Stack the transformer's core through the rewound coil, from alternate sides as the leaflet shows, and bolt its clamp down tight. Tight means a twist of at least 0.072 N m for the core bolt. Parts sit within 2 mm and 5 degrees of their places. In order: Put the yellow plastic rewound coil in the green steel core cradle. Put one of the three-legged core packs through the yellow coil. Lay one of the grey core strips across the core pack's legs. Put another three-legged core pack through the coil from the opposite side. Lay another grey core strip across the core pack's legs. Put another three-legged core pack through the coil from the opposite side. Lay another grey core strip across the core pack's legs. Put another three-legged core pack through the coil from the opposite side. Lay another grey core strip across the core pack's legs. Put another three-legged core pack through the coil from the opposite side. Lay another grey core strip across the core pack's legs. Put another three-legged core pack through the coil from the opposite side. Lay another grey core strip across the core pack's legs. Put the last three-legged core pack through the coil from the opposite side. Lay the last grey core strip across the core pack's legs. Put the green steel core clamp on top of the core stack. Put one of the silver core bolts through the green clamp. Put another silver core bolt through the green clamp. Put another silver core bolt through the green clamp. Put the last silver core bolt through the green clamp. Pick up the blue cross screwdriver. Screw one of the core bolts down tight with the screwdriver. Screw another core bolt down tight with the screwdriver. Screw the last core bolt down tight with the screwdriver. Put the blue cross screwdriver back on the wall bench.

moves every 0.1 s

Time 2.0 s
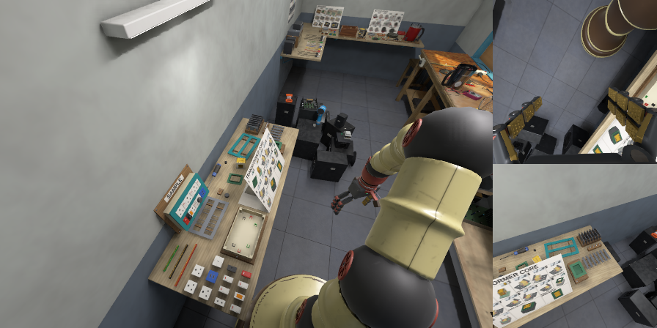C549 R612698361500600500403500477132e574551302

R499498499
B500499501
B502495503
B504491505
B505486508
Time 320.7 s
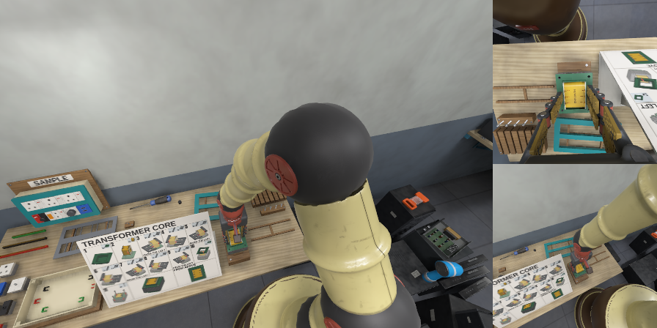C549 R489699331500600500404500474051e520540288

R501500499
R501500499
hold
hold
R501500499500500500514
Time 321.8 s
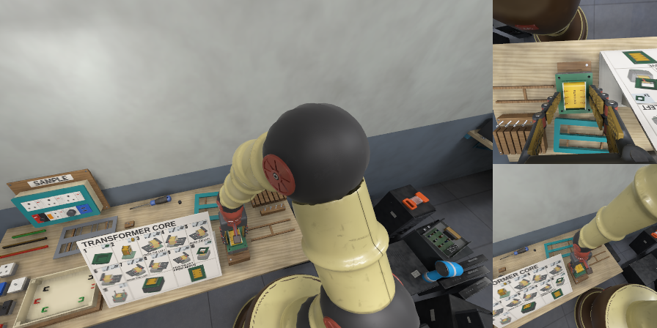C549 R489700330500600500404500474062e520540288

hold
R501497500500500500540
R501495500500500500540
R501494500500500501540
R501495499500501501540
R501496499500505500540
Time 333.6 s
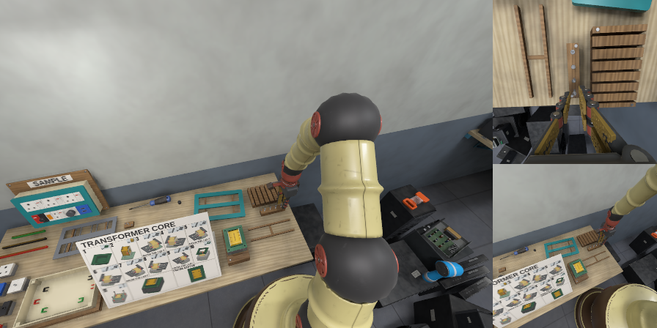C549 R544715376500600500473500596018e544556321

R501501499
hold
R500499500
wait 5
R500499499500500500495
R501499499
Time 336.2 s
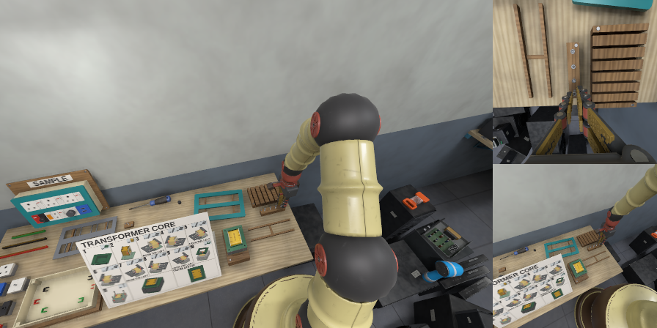C549 R544716376500600500473500596008e544557322

hold
hold
R501499499
hold
hold
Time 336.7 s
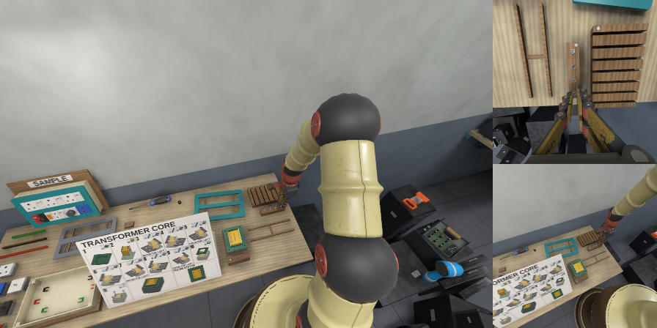C549 R545716376500600500473500596007e544556322

R500493500
R500487500
R500484499
R500484499
R500484500
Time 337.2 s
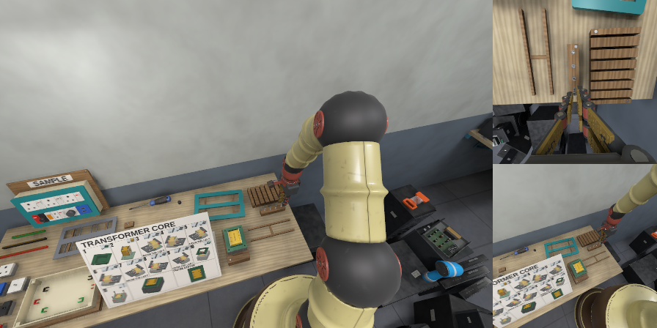C549 R545710376500600501473499596007e544553318

R500485500
R500490499
hold
hold
hold
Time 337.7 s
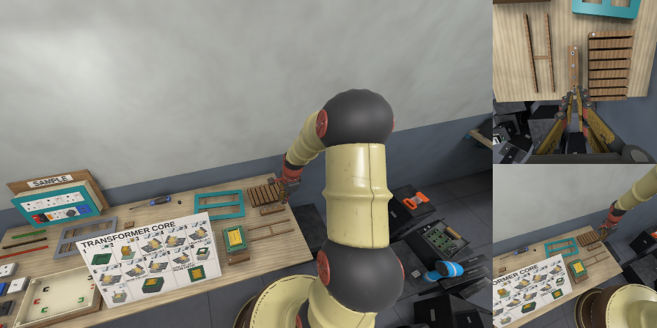C549 R544707376500600501473500596007e544551316

R497486498
R493474495499501500500
R489471491
R485478487
R481484483
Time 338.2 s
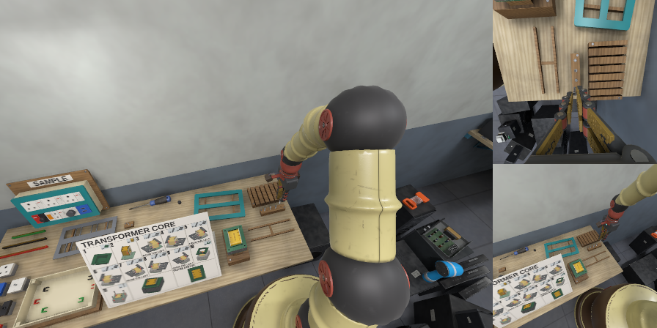C549 R540697373500600500474500597007e542546308

R479487482
R478489481500500501500
R478489480
R479489480
R479489481
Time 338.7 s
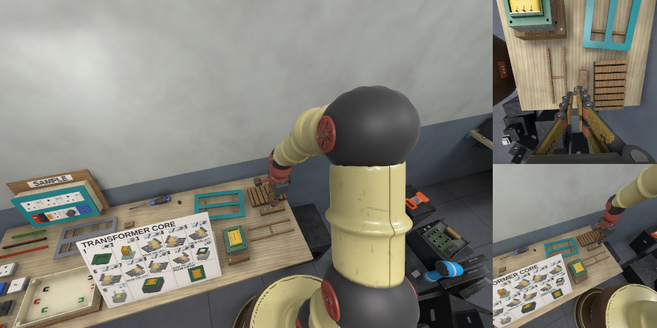C549 R529692364500600500474500597007e538541298

R478489480
R477489480
R477488480
R477488481
R477489481
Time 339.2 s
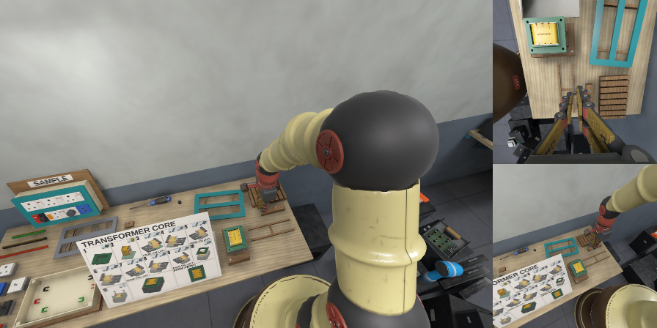C549 R517686354500600500474500597007e535537289

R476491481
R476494482
R475498483
R474501486
R474503488
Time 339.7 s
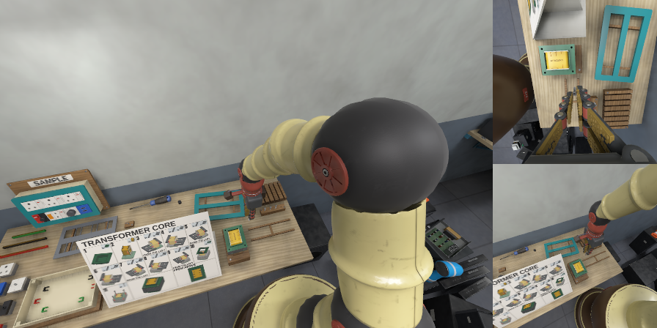C549 R504685346500600500474500597007e531536284

R480506491
R488509493
R494508495
R496505496
R498502497
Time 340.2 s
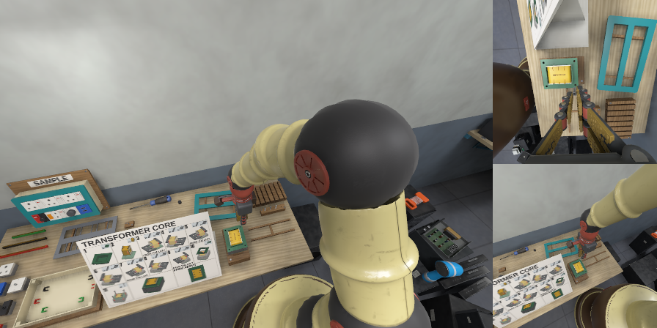C549 R497689342500600500474500597007e528537285

R499500498
R500499499
hold
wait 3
R502498499
hold
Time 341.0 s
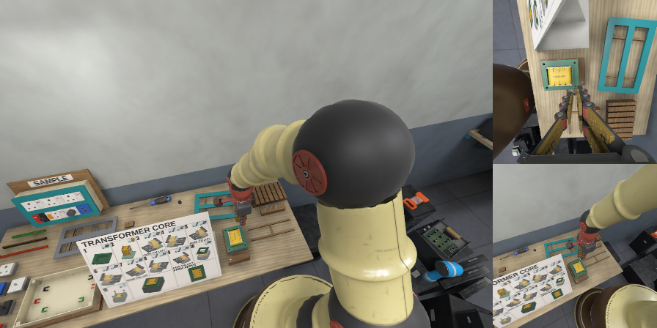C549 R496689342500600500474500597007e528537286

hold
hold
R501500501
R501501501
R500502501
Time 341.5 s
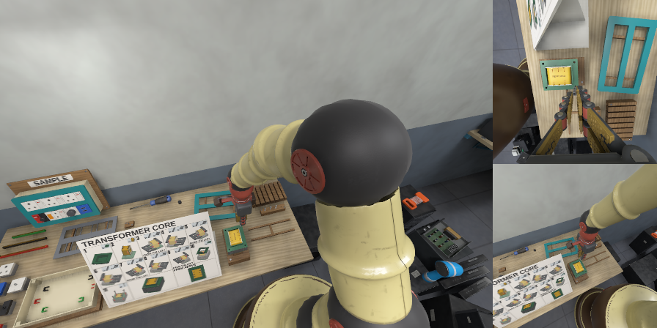C549 R496690342500600500474500597007e527538286

hold
R500500500
hold
hold
R501499499
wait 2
R502499500
hold
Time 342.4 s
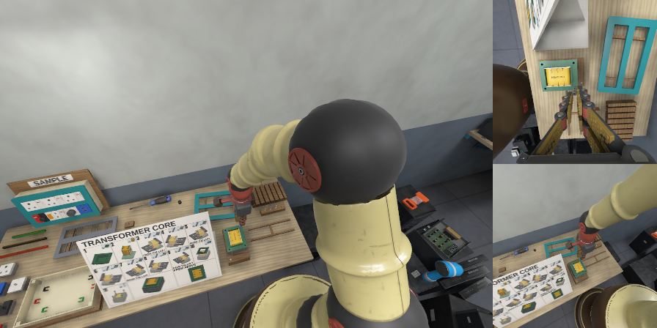C549 R496691343500600500474500597007e527538287

hold
hold
R500499500
R500501500
R501502500
R502502499
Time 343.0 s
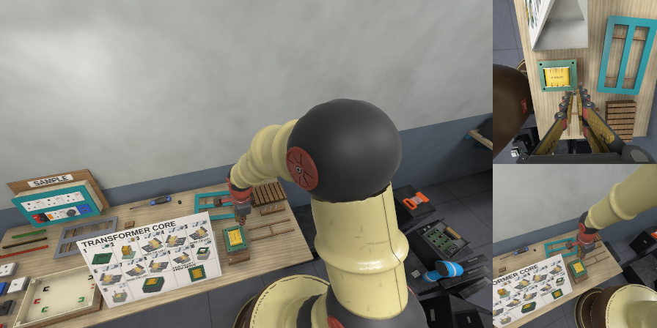C549 R496692343500600500474500597007e526539288

R502501499
R501502498
R501502499
hold
hold
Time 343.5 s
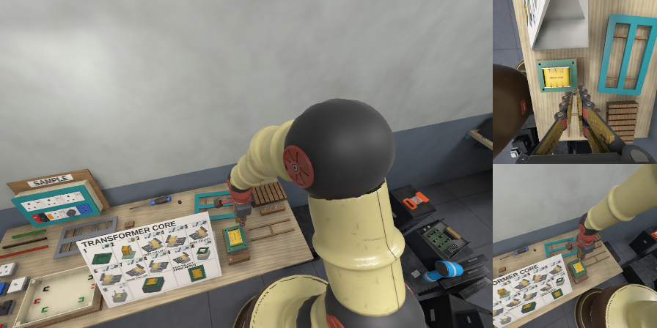C549 R496693343500600500474500597007e526539289

hold
R501500499
R501503498
R500504499
R500504499
R500504499
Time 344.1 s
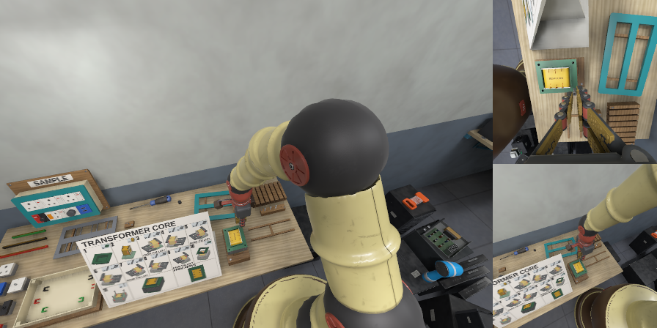C549 R496695343500600500474500597007e525540290

R501504499
R501503499
R501504499
R501504500
R501504500
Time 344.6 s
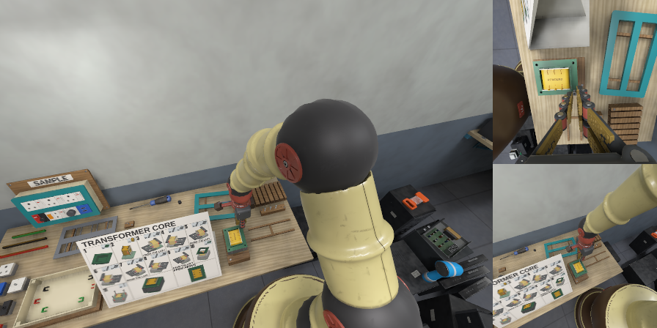C549 R496698343500600500474500597007e524541292

R501502500
R501500499
hold
hold
R501498499500500500510
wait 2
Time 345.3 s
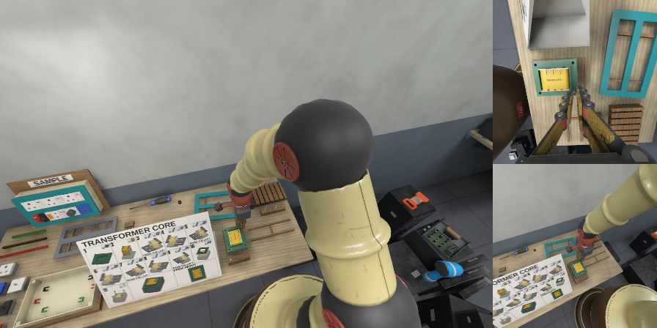C549 R496699343500600500474500597007e523542293

hold
hold
hold
hold
hold
R505490502500500500504
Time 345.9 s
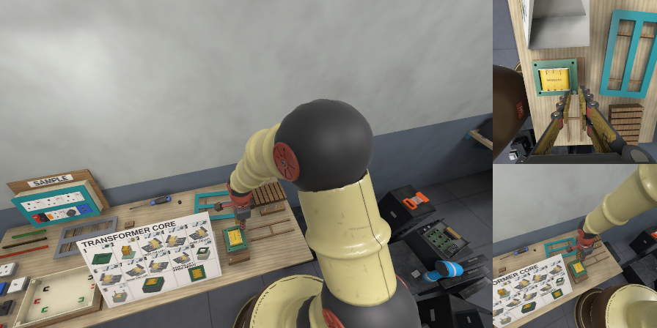C549 R496699343500600500474500597017e523542293

R509481505
R516482510
R522491513
R526498518
R527501519
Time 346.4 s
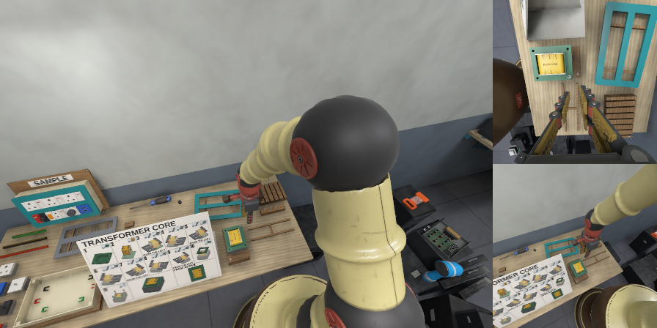C549 R504693349499600500474500597021e529540292

R527501519
R527502517
R527503518
R527504518
R527505518
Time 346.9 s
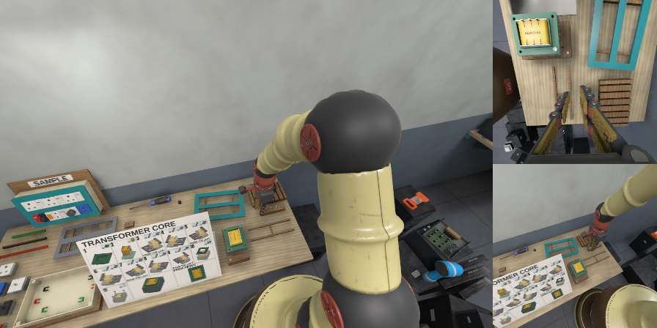C549 R517695359499600499474500597021e533542299

R527506518
R527506517
R527506516
R526506516
R525508515
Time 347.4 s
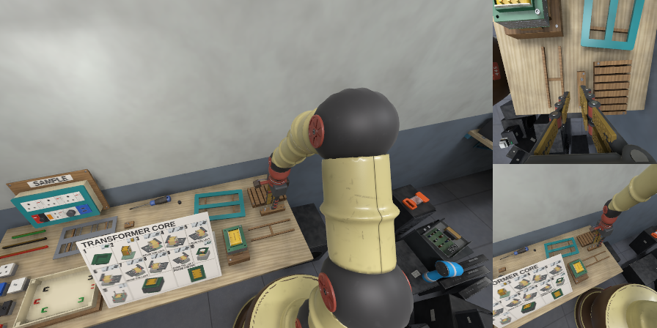C549 R531699368499600499474501597021e538546306

R520513514
R515518512
R509520508
R506518505
R504513502
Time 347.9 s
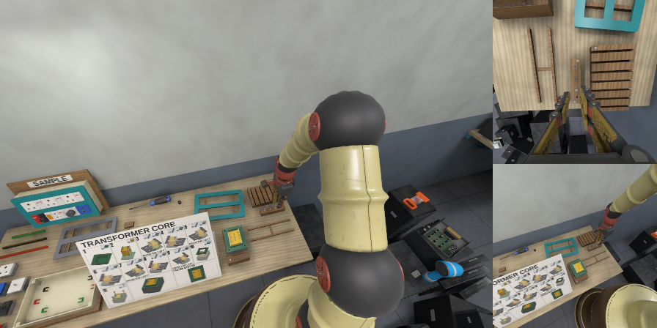C549 R538709373500600499474501597021e541552315

R503508501
R501505501
R500503500
hold
hold
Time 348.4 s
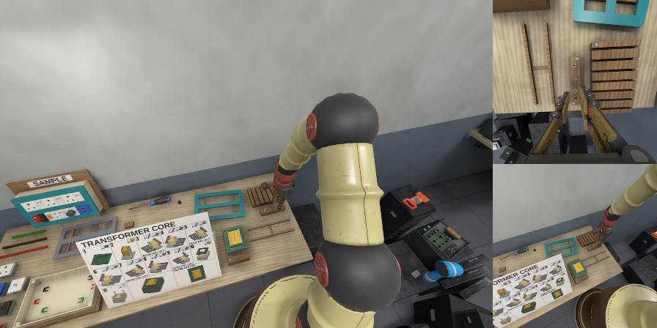C549 R538712374500600500474500597021e541554318

hold
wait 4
R499502500501500500496
R499505500
R499506500
R500504500500500500506
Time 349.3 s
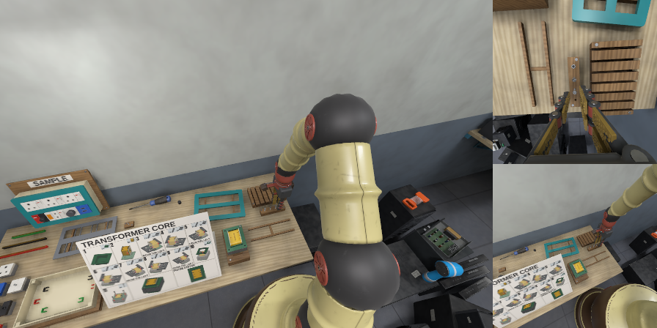C549 R538714374500600500474500597021e541555319

R500502499
R501501498
hold
R501499499
hold
R500499500
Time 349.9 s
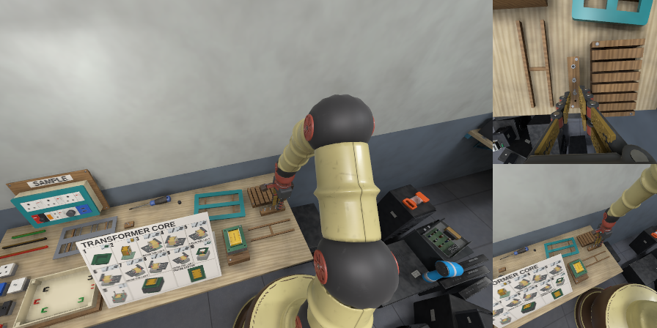C549 R538715374500600500474500597017e541556320

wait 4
R501498499500500500489
hold
hold
R500499499
hold
hold
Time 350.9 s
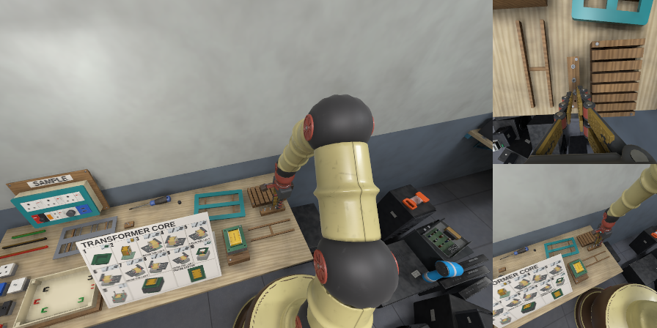C549 R538715374500600500474500597008e541556320

hold
hold
R500498499500500500497
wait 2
R501499499
hold
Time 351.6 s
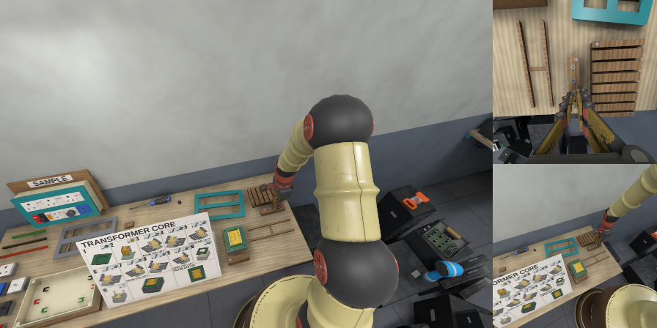C549 R538715374500600500474500597008e541556320

hold
hold
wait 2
R500492499
R500487499
R500485499
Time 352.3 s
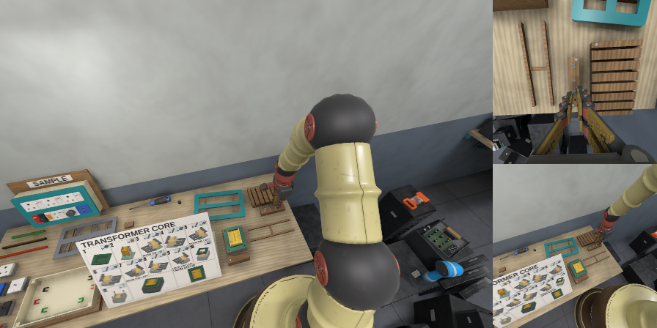C549 R538713374500600500474500597007e541555318

R500487499
R500488500
R500487500
R498480498
R496473495
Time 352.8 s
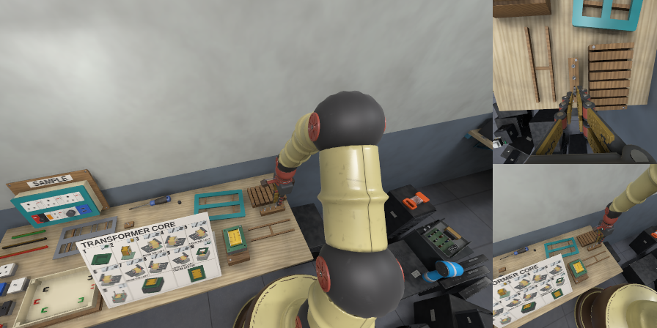C549 R537706374500600500474500597007e541551314

R494472490500499500500
R492476487
R489482482
R487487478
R487488474
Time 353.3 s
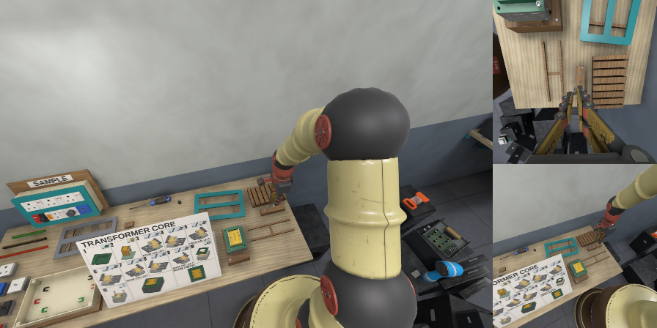C549 R533695367500600501473500596007e539543302

R487488473
R486489473
R484490473
R485490474
R485489474499500501500
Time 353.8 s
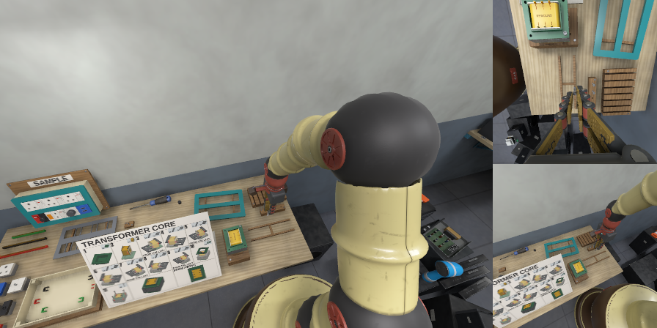C549 R525690353501600501474499596007e537538290

R486489474
R486489474
R486489474
R486489475
R486490474
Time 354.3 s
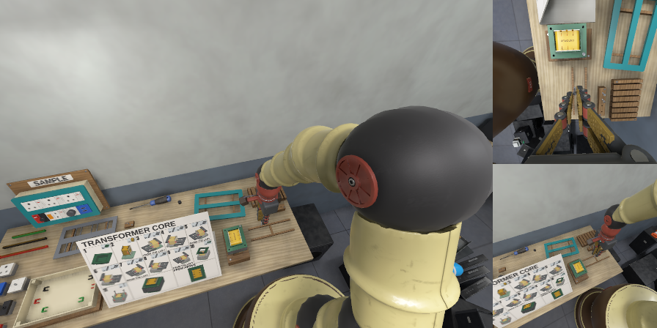C549 R517685341500600501474500596007e537535278

R485492474
R482497476
R479501478
R478504479
R479505480
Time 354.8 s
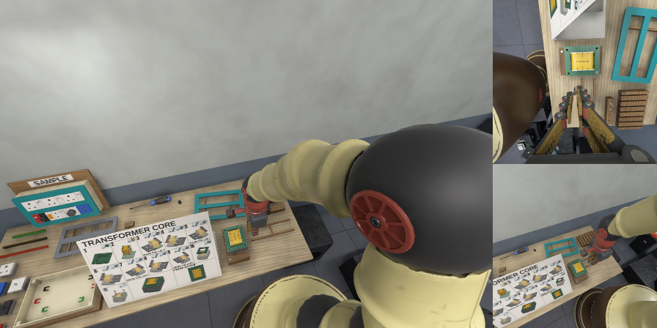C549 R507685329500600500474500596007e536533271

R484508484
R490510490
R494509495
R497506497
R498503498
